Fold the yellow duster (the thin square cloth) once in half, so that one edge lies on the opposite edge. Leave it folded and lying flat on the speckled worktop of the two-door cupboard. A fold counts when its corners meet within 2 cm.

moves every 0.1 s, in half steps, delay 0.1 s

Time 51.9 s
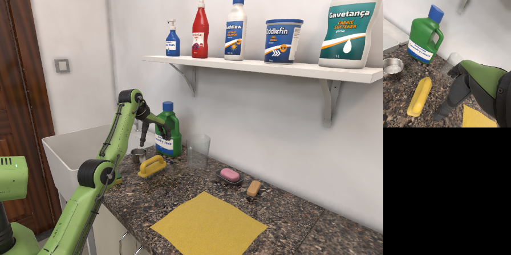C519 R464592474500600500571500570096t515488623i521606624m504606625r487607622e432592404

hold
Rm500498500
Ri498500500m500481499r500489501
Ri496500500m500456485r500458494
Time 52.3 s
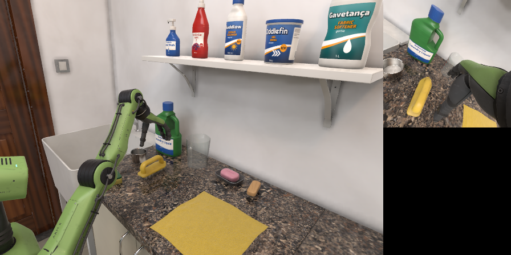C519 R464592474500600500571500570096t515488623i521606624m504605625r487606622e432592404

Ri495500500m502444462r502436467
Rm502457456r503448447
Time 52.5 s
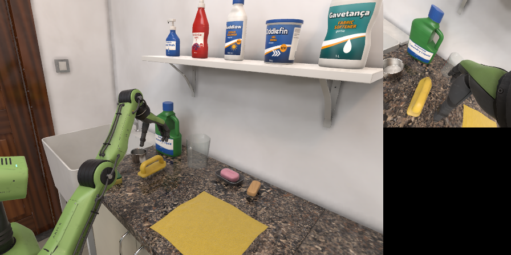C519 R464592474500600500571500570087t515488623i518605624m504574618r487579621e432592404

Ri498500500m502481468r502476456
Rr501496478
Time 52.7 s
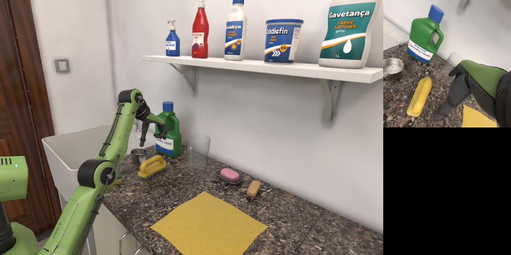C519 R464592474500600500571500570072t515488623i516604624m506545586r490540581e432592404

Rm500499494r500499493
Rm500500495r500500495
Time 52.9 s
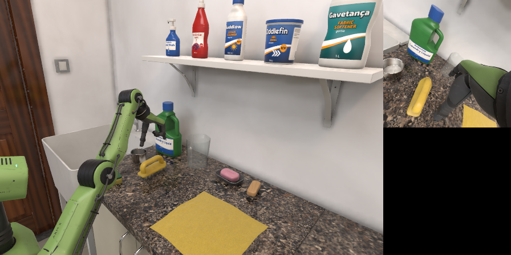C519 R464592474500600500571500570072t515488623i516605624m506544579r490540571e432592404

R500498500
R500494500e500494500
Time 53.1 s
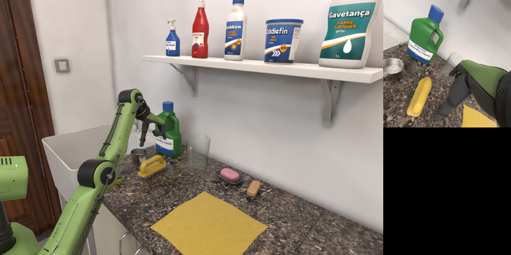C519 R464592474500600500571500570072t515488623i516605624m506543575r490540567e432592404

R500486500e500486500
R500478500e500478500
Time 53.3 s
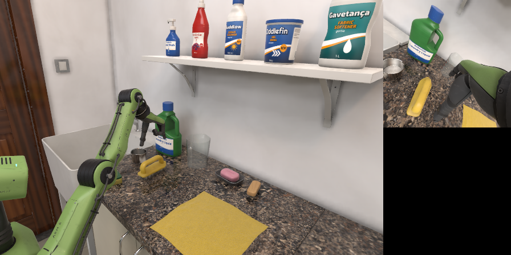C519 R464591474500600500571500570072t515488623i516605624m506544574r490540566e432592404

R500472500e500472500
R500466500e500466500
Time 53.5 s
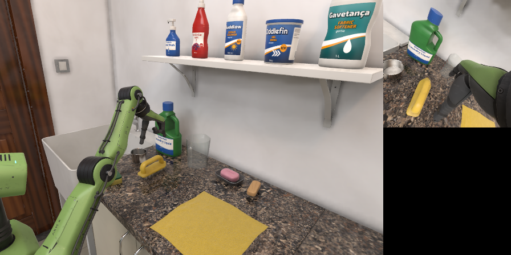C519 R464589474500600500571500570072t515488623i516605624m506544574r490540566e432590404

R500460500e500460500
R500454502e498456500
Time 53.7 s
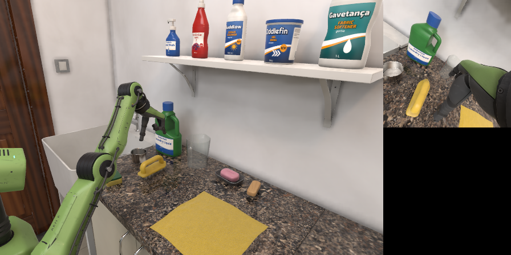C519 R464585474500600500571500570072t515488623i516605624m506544574r490540566e432586404

R500448502e499452498
R500444502e497450497
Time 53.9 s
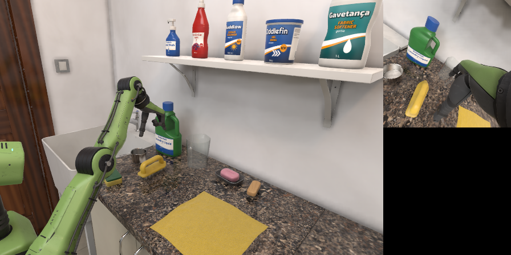C519 R464580474500600500571500570072t515488623i516605624m506544574r490540566e432582404

R500444500e497450497
R502446500e499452498
